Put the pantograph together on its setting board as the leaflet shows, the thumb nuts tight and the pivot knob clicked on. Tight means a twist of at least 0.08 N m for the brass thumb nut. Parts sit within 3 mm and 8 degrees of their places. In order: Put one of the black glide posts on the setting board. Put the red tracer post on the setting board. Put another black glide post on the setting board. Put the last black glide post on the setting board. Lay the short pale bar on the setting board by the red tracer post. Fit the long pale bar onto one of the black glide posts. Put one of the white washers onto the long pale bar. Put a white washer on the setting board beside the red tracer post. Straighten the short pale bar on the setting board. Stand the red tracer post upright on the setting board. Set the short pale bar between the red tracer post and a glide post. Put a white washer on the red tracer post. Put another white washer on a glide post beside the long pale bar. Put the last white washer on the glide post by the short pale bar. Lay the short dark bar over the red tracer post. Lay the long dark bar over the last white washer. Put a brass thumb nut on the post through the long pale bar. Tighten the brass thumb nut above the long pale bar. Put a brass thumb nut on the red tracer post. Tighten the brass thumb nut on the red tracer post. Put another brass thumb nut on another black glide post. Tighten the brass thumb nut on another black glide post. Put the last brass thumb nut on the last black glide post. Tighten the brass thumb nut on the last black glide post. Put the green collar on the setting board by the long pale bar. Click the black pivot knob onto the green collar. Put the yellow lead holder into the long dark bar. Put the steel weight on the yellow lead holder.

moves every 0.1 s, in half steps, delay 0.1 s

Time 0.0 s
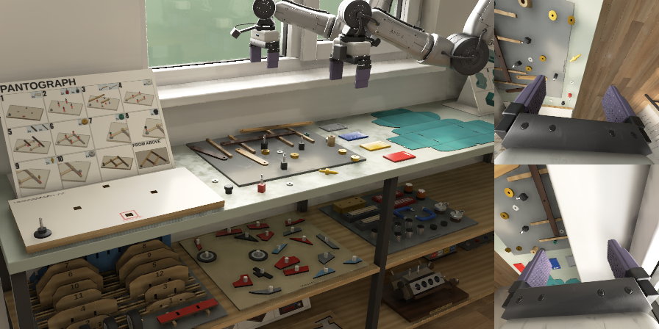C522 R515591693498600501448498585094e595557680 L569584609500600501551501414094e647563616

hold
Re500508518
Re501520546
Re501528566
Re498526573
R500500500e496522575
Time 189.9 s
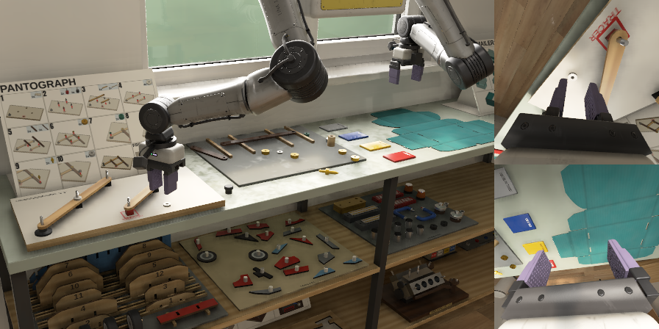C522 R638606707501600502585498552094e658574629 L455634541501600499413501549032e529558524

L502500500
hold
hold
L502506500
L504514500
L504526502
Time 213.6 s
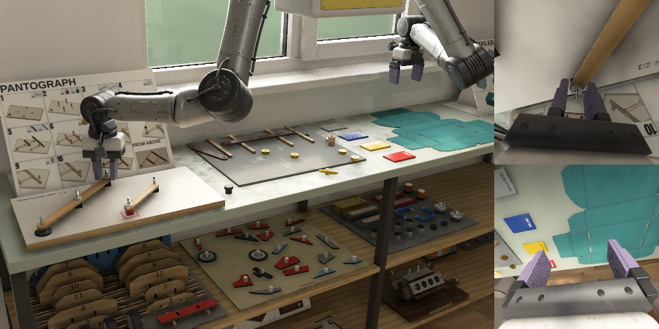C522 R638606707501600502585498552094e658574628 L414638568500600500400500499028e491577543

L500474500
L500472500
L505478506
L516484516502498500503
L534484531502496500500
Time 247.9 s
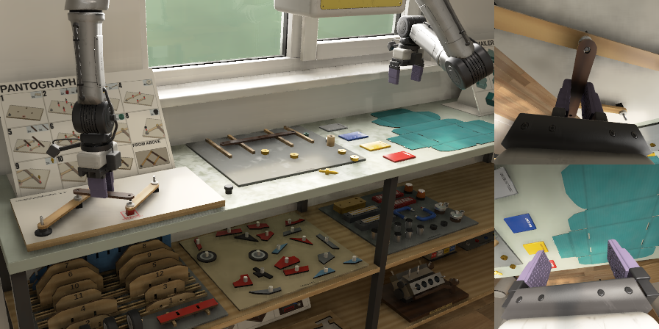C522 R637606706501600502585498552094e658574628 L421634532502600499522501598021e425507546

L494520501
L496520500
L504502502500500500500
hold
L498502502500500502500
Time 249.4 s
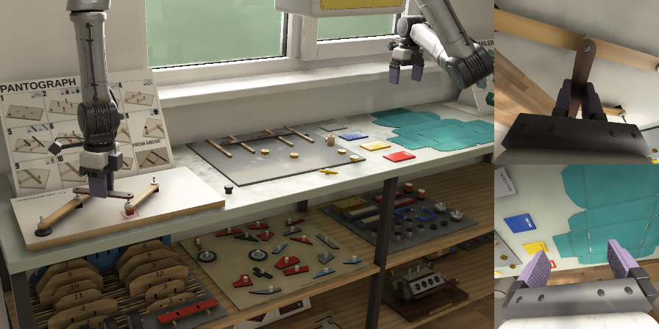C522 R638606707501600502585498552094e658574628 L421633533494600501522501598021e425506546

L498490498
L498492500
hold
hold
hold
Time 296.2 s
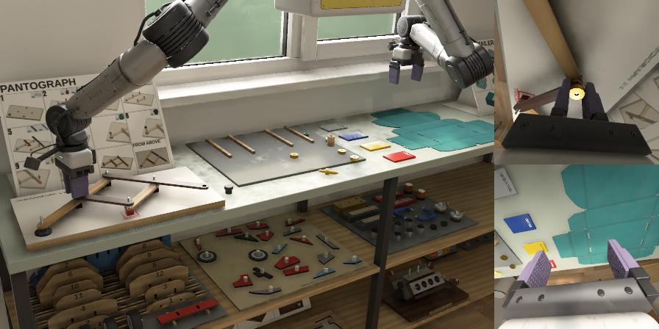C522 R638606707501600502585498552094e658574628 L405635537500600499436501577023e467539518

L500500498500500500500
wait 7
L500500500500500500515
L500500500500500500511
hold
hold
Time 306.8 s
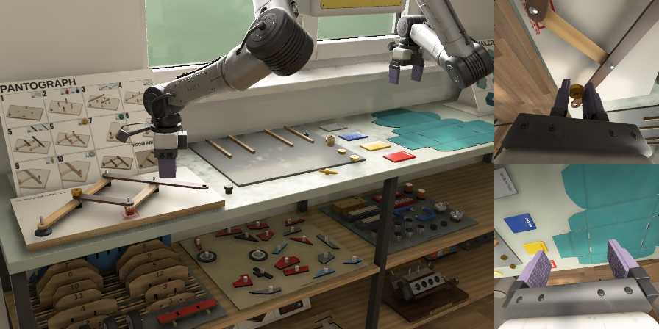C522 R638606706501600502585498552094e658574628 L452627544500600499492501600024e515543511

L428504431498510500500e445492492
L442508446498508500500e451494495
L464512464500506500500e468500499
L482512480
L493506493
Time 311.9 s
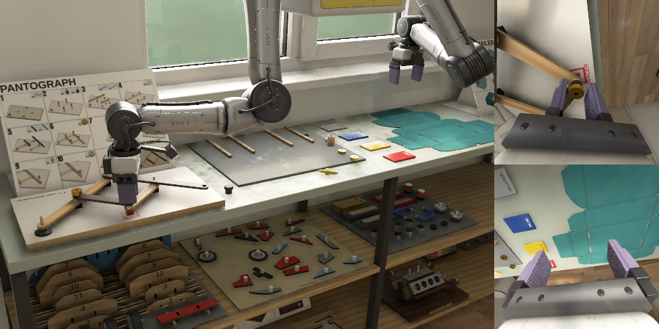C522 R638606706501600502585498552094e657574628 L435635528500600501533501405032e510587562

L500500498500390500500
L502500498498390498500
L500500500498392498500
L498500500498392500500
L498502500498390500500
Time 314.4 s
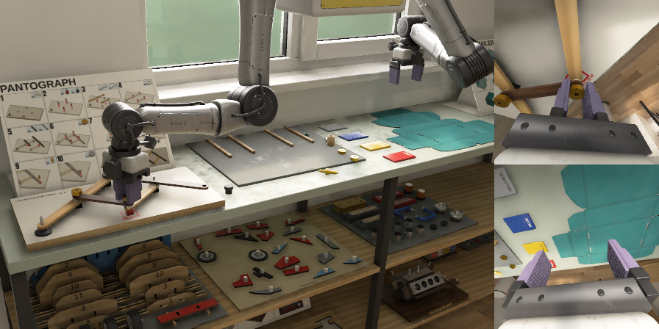C522 R638606706501600502585498552094e657574628 L436635528501600500571500430024e508588566

L500500500502610500500
L498498502500610500500
L498500502500610500500
L500500502502608500500
L500500500502608500500e511462436
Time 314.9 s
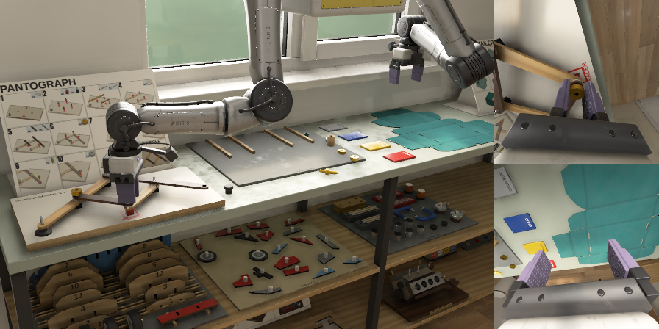C522 R638606706501600502585498552094e657574628 L435635529501600500479500402024e515580548

L500500500502610500500
L500500500502610500500
L500500500502610500500e499456440
L500500500502610500500
L500498500500610500500
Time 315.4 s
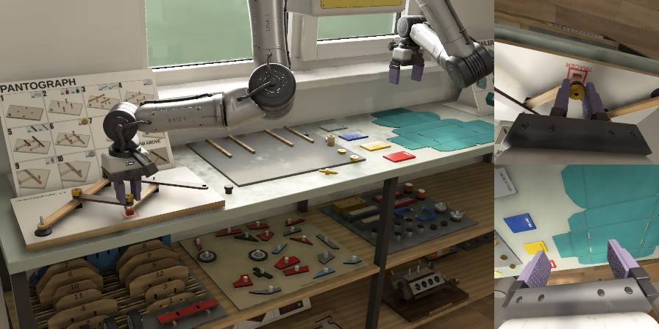C522 R638606706501600502585498552094e657574628 L436635529501600500407501464024e515569532

L502500500500610500500e488452447
L502500500500610500500
L500498500500610500500
L500498500500610498500e475450456
L500500500500610498500
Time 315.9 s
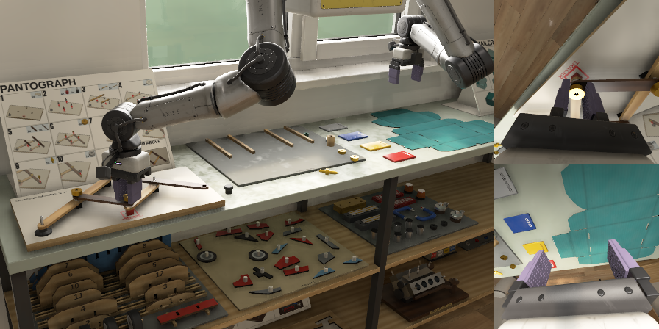C522 R638606706501600502585498552094e657574628 L437635529500600499419501559024e510555519

L500500500502610500500
L500500498502610500500e466448467
L500500498500594500515
L500500500500552500508
L500500500500516500500
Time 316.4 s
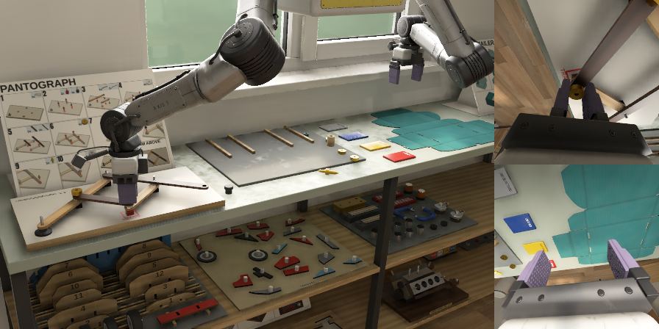C522 R638606707501600502585498552094e657574628 L437635529500600499497501600024e503544512

hold
hold
hold
hold
hold
L500498500500456500500
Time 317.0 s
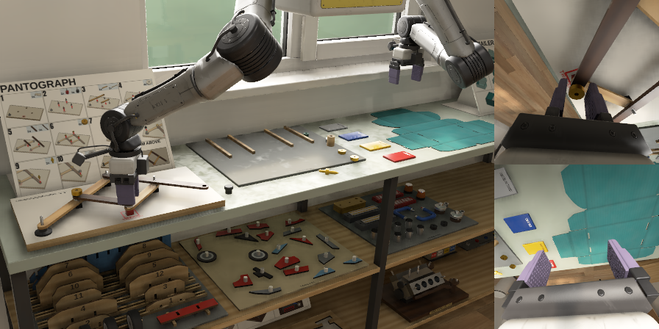C522 R638606707501600502585498552094e657574628 L437635529500600499499501600032e503544512

L500498500500414500500e531542525
L502500502500394500500
L502502502498392500500
L500500500498392500500e529552541
L498500500500392500500
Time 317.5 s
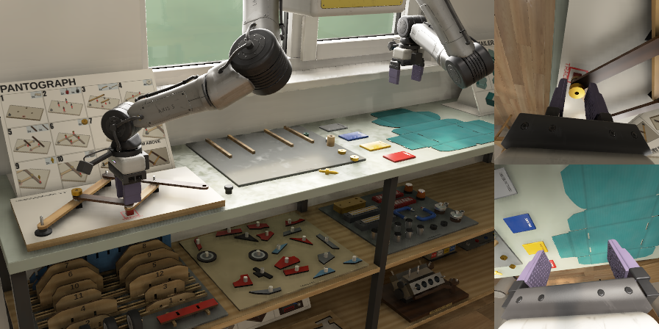C522 R638606707501600502585498552094e657574628 L437635529500600499429501570032e511556520

L500502500500392500500
L500502500498392500500e517552548
L498500500498392500500
L500500502500394500500
L500500500500394500500e506548558
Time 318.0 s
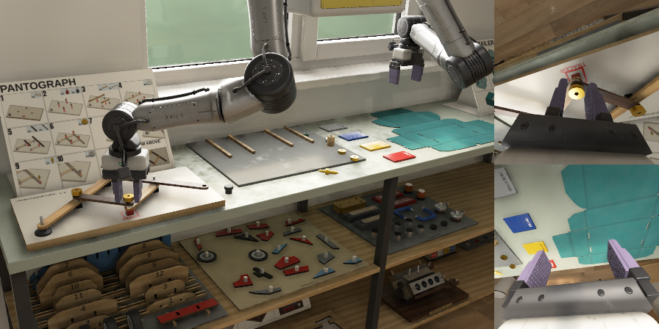C522 R638606707501600502585498552094e657574628 L436635529501600500402501480032e515569532

L500502498500392498500
L500502500500392498500
L500500500498392500500e495542565
L500500498498392500500
L500502500498392500500
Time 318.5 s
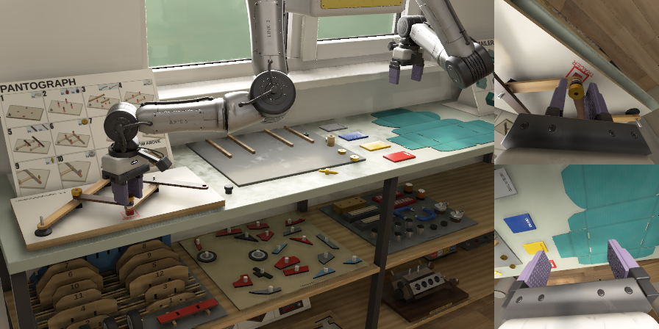C522 R638606706501600502585498552094e657574628 L435635529501600501462501407032e515580549

L498500500498394500500
L498498500500394500500
L500498500500392500500e470530572
L500500500498392498500
L500502502498394498500
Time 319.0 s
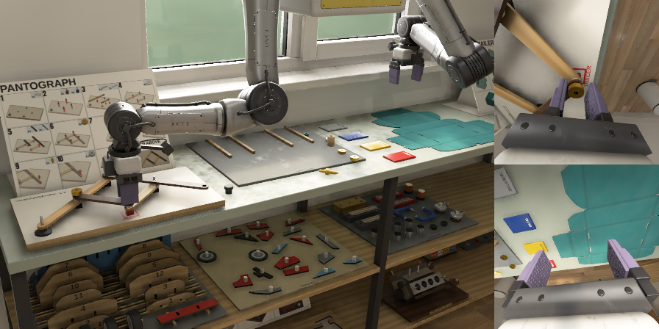C522 R638606706501600502585498552094e657574628 L435634528500600501556501417032e508588566

L500500500498394500500
L500500500500392500500
L500500502500400500468
L500500502498436500500
L500500500498476500500
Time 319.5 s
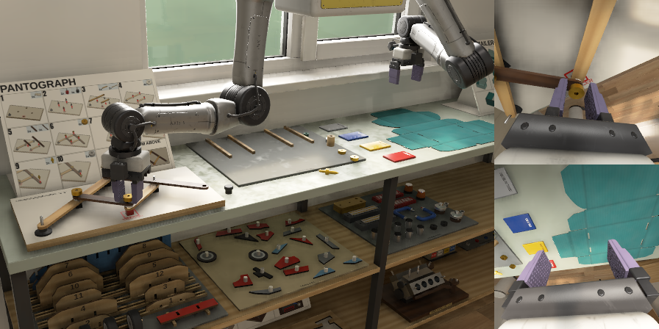C522 R638606707501600502585498552094e657574628 L436635528500600501600500495032e499591581

hold
hold
hold
L500500500500508500500
L500500498500544500500
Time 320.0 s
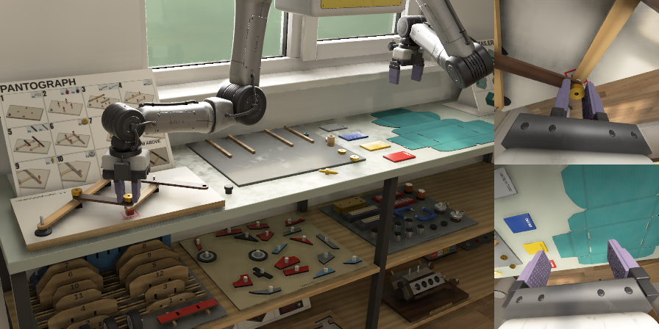C522 R638606707501600502585498552094e657574628 L436635528499600500600501498023e499591581

L500500500500582500500
L500498500500604500500
L498498500502608500500
L498498500502608500500
L500500500502608500500
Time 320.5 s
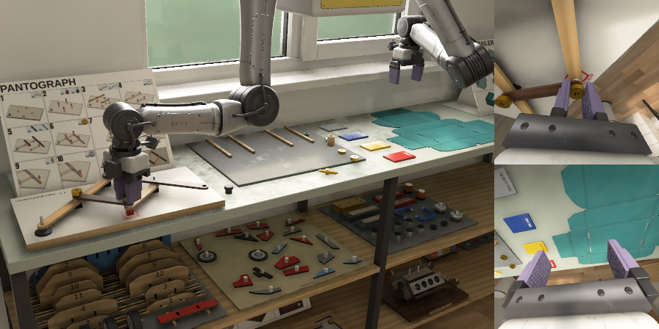C522 R638606707501600502585498552094e657574628 L436635528501600501570500428023e509588565

L500500500500608500500e527476437
L500500500500608500500
L500500500502606500500
L500500500502608500500
L500500500502608500500
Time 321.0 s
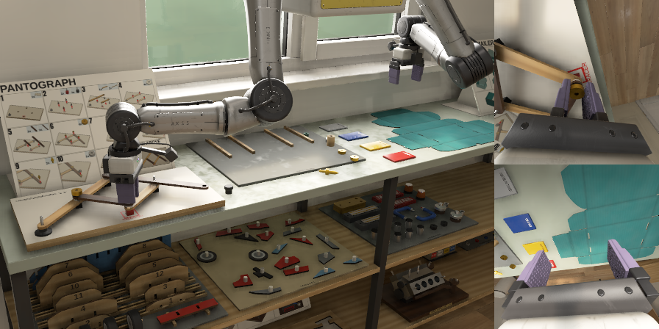C522 R638606706501600502585498552094e657574628 L435635529501600500480501402023e515580548

L500500502502608500500e506462441
L500500502500606500500
L500500502500608500500
L500500502502608500500
L500500500502608500500e490454447
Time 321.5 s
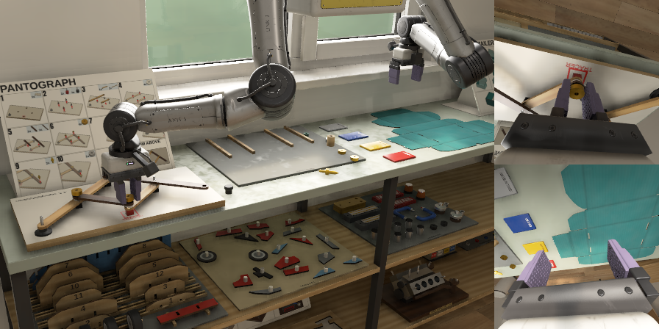C522 R638606706501600502585498552094e657574628 L436635529501600499407501463023e515568532

L500500500502608500500
L500500500500606500500
L500500500500606500500e479452454
L500500500500608500500
L500500500500608500500e474452463
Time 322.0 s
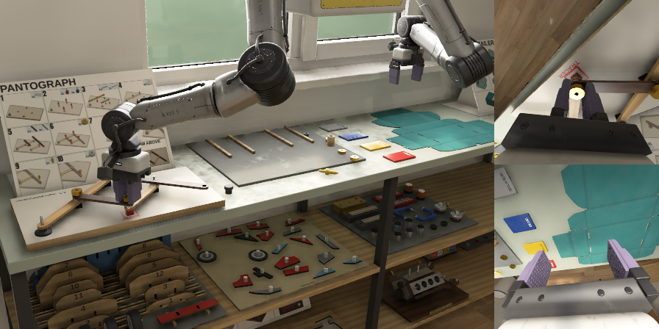C522 R638606706501600502585498552094e657574628 L436635529501600499417501556023e510556519

L500500500500608500500
L500500500500608500500e468452467
L500500500500600500515
L500500500500564500509
hold
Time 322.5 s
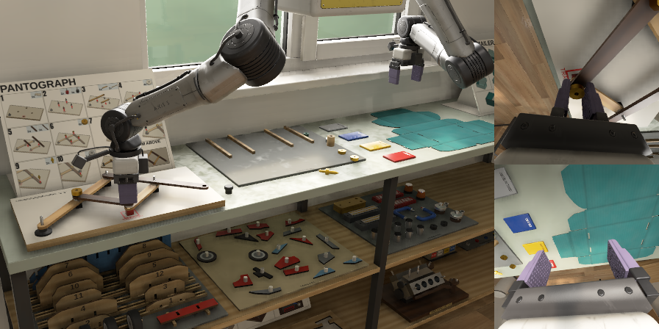C522 R638606706501600502585498552094e657574628 L437635529500600499495501600023e503544512

hold
L500500500500492500500
L498498500500456500500e515524512
L498498502500418500500
L502500502500396500500e534550533
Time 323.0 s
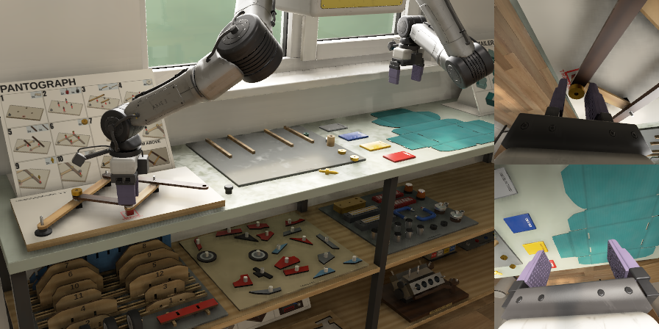C522 R637606706501600502585498552094e657574628 L436635529500600499479501598032e505548514

L502502500500392500500
L502502500500392500500e531552541
L500500500498392500500
L500500500498392500500e523552546
L500500500500392500500
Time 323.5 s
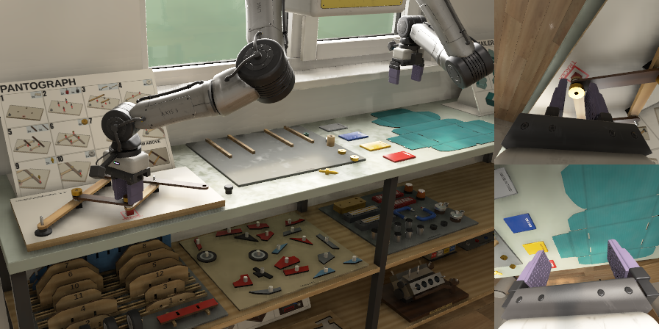C522 R638606707501600502585498552094e657574628 L436635529501600499407501537032e513561524

L500502500500392500500
L500500500500394498500e510550555
L500500500500394498500
L500500502498392500500
L498502500498392500500
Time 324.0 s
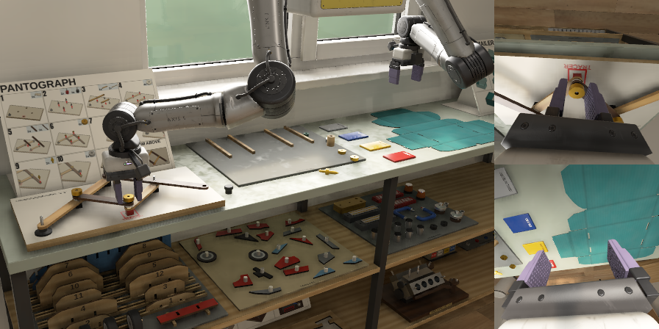C522 R638606707501600502585498552094e657574628 L436635529502600501417502444032e516574538

L498502502498392500500e493544567
L498500502498394500500
L500500502500392500500
L500500498500392500500
L500500498500392500500e476532571
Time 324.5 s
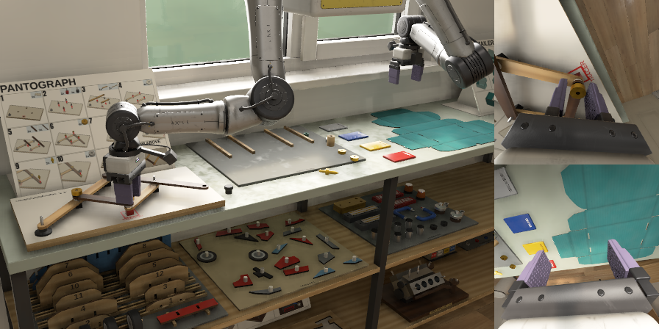C522 R638606707501600502585498552094e657574628 L435635529501600501501501400032e513584555

L500500500498394500500
L500502502498394498500
L500502500500392498500
L498500498500392500500
L498500498498394500500
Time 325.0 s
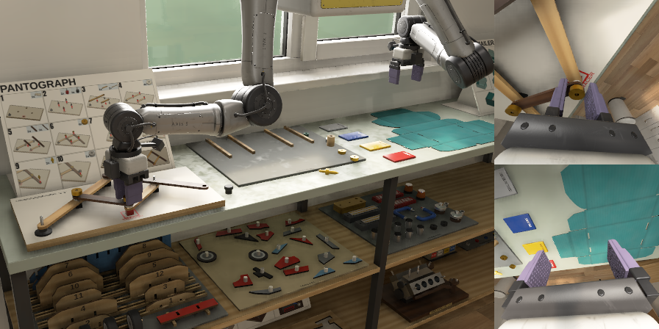C522 R638606706501600502585498552094e657574628 L436635528500600501583501445032e504590573

L498500500498400500468
L500500500498436500500
L500500500500476500500
hold
hold
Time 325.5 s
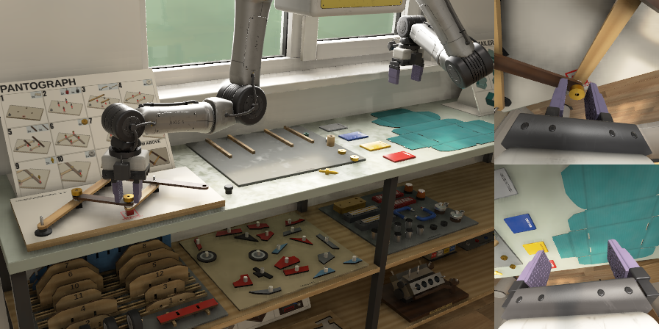C522 R638606707501600502585498552094e657574628 L436635528499600501600501499025e499591581

hold
hold
hold
L498500500500544500500
L498500500500586500500
L500498498500606500500
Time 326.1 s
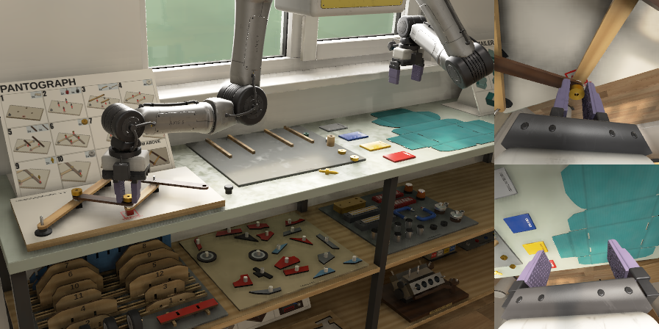C522 R638606707501600502585498552094e657574628 L436635528500600501595500469024e502590576

L500498500500608500500
L500500500500608502500e537482438
L500500500502608502500
L498500500502608500500
L498500500500608500500
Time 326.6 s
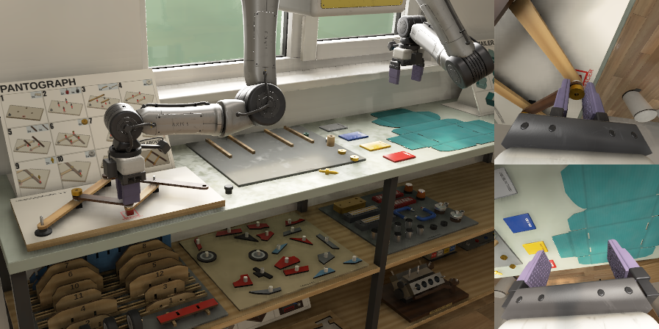C522 R638606707501600502585498552094e657574628 L436635528501600501537500407024e512585559

L498498500500608500500
L500498500502608500500e515468438
L500500500502608500500
L500500502502606500500
L500500502502606500500
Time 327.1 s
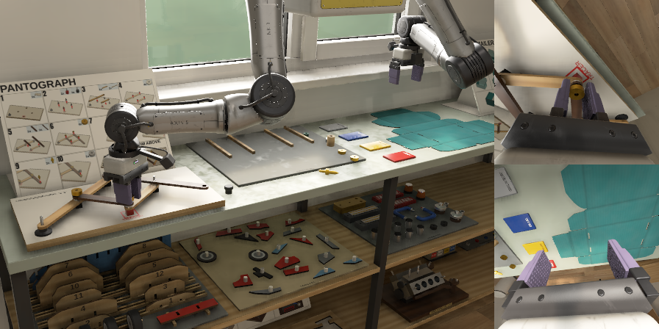C522 R638606706501600502585498552094e657574628 L436635529502600500443501418024e515576541

L500500500502608500500
L500500500502608500500e494456446
L500500502502608500500
L500500502500608500500
L500500502500608500500e485452451
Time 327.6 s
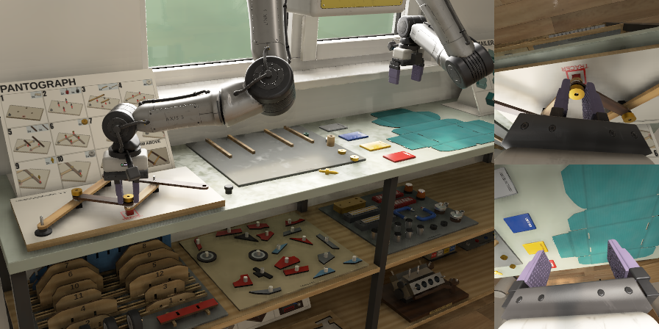C522 R638606706501600502585498552094e657574628 L436635529501600499400501501024e513563526

L500498500502606500500
L500498500502606500500
L500498500502608500500e474450461
L498498500500608500500
L500498500500608500500
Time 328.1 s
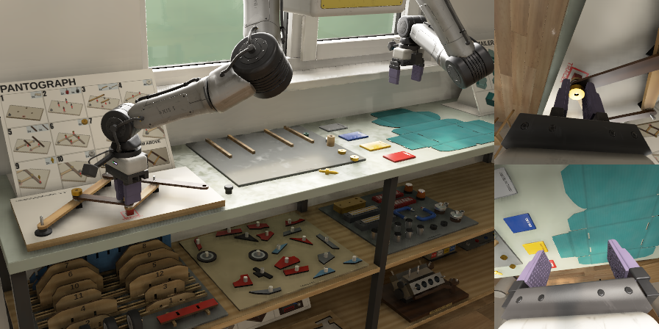C522 R638606706501600502585498552094e657574628 L437635529501600499445501583024e507550515

L500498500502600500514e469454471
L500498500502564500508
L500500500500524500500
hold
hold
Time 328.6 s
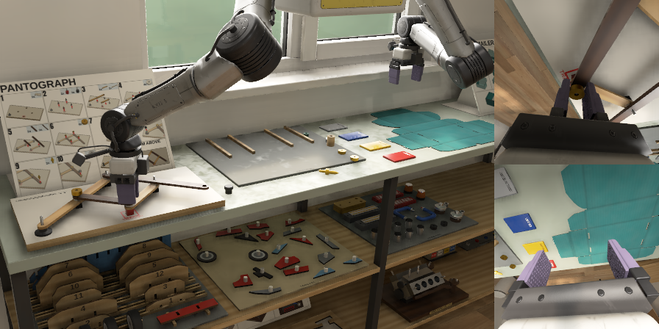C522 R638606706501600502585498552094e657574628 L437635529500600499500501600028e502544511

hold
L500500500500492500500
L500500500500456500500
L500500500500418500500e529538523
L500502500500396500500
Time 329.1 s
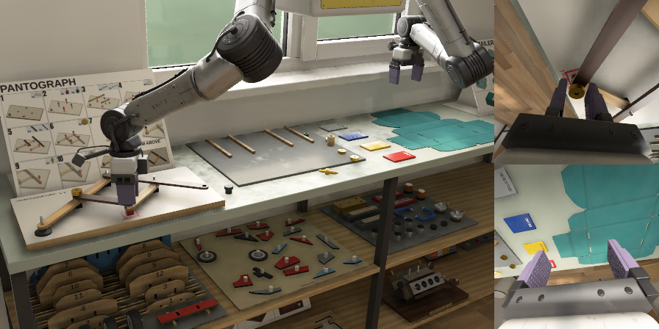C522 R638606706501600502585498552094e657574628 L437635529500600499479501598032e505548514

L500502500500392500500e532552537
L500500500498392500500
L500500500498392500500e527552543
L500500502500392500500
L500502502500392500500
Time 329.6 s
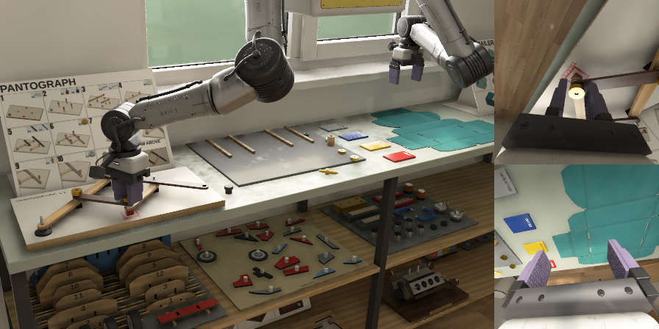C522 R638606707501600502585498552094e657574628 L436635529501600500404501528032e513561524

L500500500498394500500e516550551
L498500500498394500500
L500500502500392500500
L500500500500392500500e503546560
L500500498500392500500
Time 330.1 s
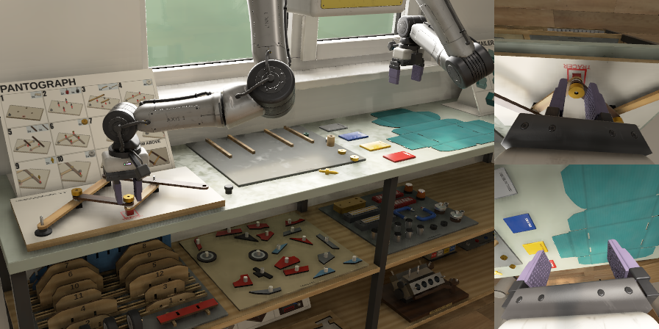C522 R638606707501600502585498552094e657574628 L436635529501600500417501444032e516573538

L500502502498392498500
L500500502498394498500
L500500502500394500500e487540568
L498500500500392500500
L498502500498392500500
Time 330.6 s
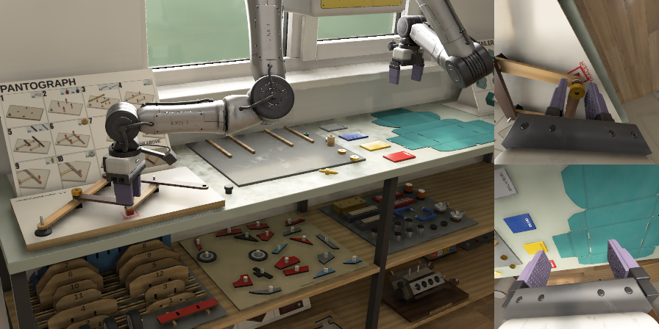C522 R638606706501600502585498552094e657574628 L435635529501600501500501400032e513584555

L498502498498392500500
L500502498498394500500
L500500500500394500500
L500498500500392500500e457518571
L500500500500392500500
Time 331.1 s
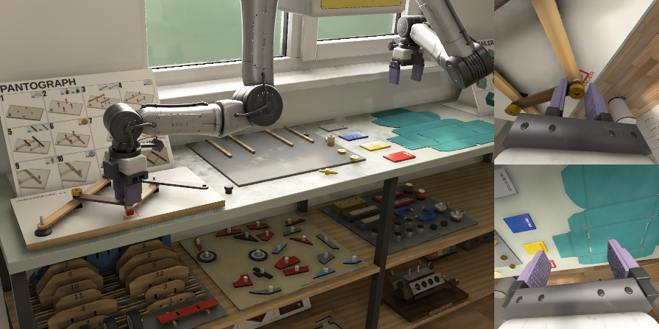C522 R638606707501600502585498552094e657574628 L435635528500600501583501444032e505590573

L500500502498400498468
L500500500498436498500
L500500500
L502500498500496500500
hold
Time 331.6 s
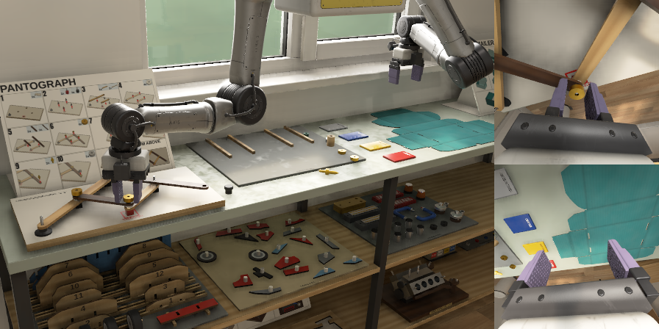C522 R638606706501600502585498552094e657574628 L436635528500600500600500499025e499591581

hold
hold
hold
L500500500500546500500
L500500500500592500500
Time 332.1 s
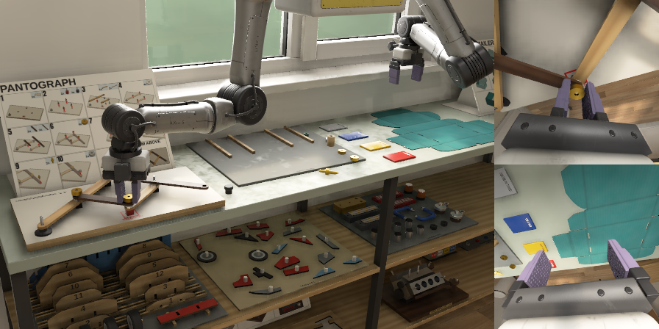C522 R638606707501600502585498552094e657574628 L436635528500600500599500488023e500591579

L500500498500612500500
L500500500502610500500
L500500500502612500500
L498500500502612500500
L498500500502612500500
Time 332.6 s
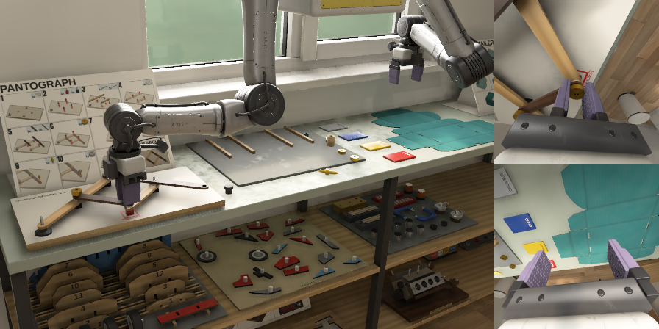C522 R638606706501600502585498552094e657574628 L436635528501600501542500409023e511586561

L498500500502612502500e523470435
L498500500502612502500
L498500500500612502500
L500500500500612500500
L500500500500610500500e505460437
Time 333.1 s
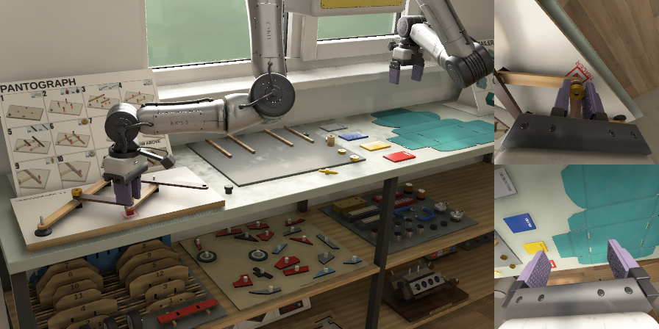C522 R638606706501600502585498552094e657574628 L435635529501600500445501417023e515576543

L500500500502610500500
L500500500502612500500
L500500500500612500500e492452445
L500500500500606500500
L500498500500580500500
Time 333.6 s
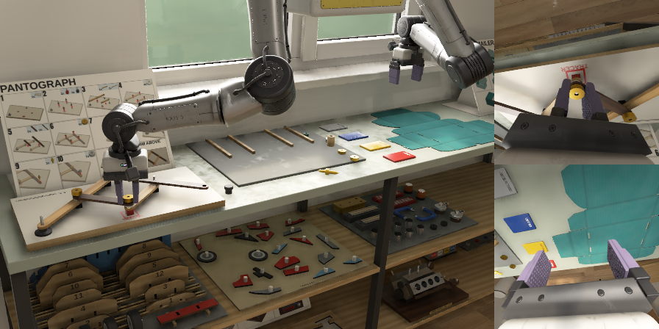C522 R638606707501600502585498552094e657574628 L436635529501600499400501501023e514565528

L502498500500554500500
L502498500500540500500
L500500500500536500500
L500500500500536498500e493488489
L500500498500536498500
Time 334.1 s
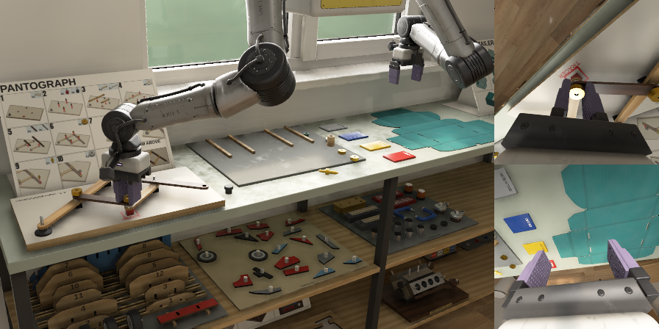C522 R638606706501600502585498552094e657574628 L436635529501600499409501541023e512559522

L500498500500536500500
L500498500500536500500
L500500500500536500500
L500500500500534500500
L500500500500526500500
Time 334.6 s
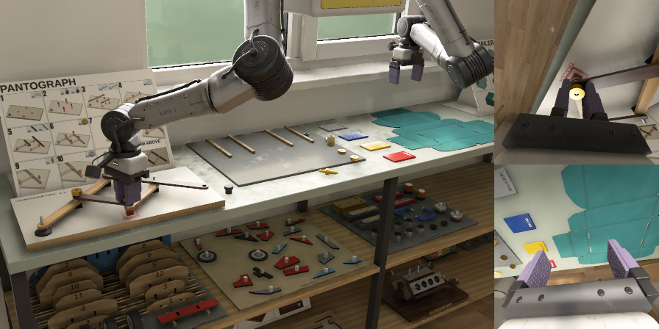C522 R638606707501600502585498552094e657574628 L436635529501600499426501567023e509555518

L500500500500518500500
L500500498500514500500
L500500498500512500500
L500500500500512500500
L500500500500514500500
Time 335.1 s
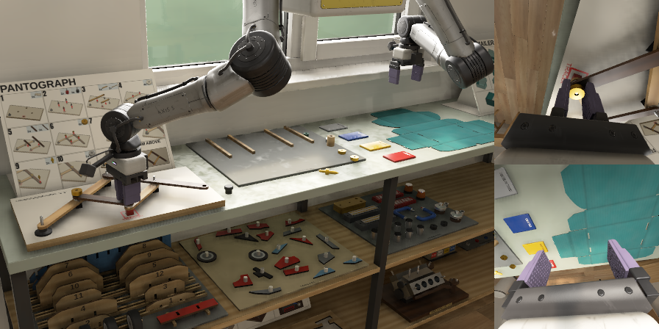C522 R638606707501600502585498552094e657574628 L437635529501600499435501576023e508553517

L500500500500514500500
L500500500500498500500
hold
hold
hold
